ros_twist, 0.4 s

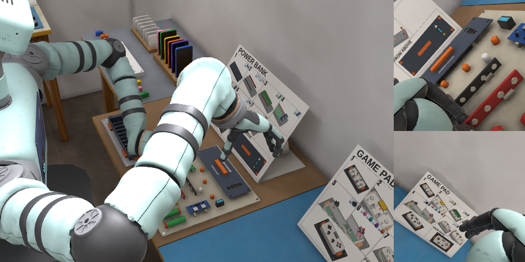R 478 -223 489, 0 0 -100, 100 0 0, 81, tips 13 -10 103, 18 89 104, 3 89 105. L 417 205 15, 0 0 -100, -98 -21 0, 0, tips 13 -34 104, 16 -44 104, 5 -44 104. Base. Camera 217 -818 1064, 20 75 -63, 97 -24 2

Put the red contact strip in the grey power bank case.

right_twist: {linear: {x: 0.000, y: 0.000, z: 0.000}, angular: {x: 0.00, y: 0.00, z: 0.00}}
right_gripper: {position: 0.081}
right_thumb: {thumb_x: 0.000, thumb_y: 0.000, thumb_z: 0.000}
right_index: {index_x: 0.000, index_y: 0.000, index_z: 0.000}
right_middle: {middle_x: 0.000, middle_y: 0.000, middle_z: 0.000}
left_twist: {linear: {x: -0.001, y: -0.002, z: 0.015}, angular: {x: 0.00, y: 0.00, z: 0.00}}
left_gripper: {position: 0.000}
left_thumb: {thumb_x: 0.000, thumb_y: 0.000, thumb_z: 0.000}
left_index: {index_x: 0.000, index_y: 0.000, index_z: 0.000}
left_middle: {middle_x: 0.000, middle_y: 0.000, middle_z: 0.000}
cmd_vel: {linear: {x: 0.000, y: 0.000}, angular: {z: 0.000}}
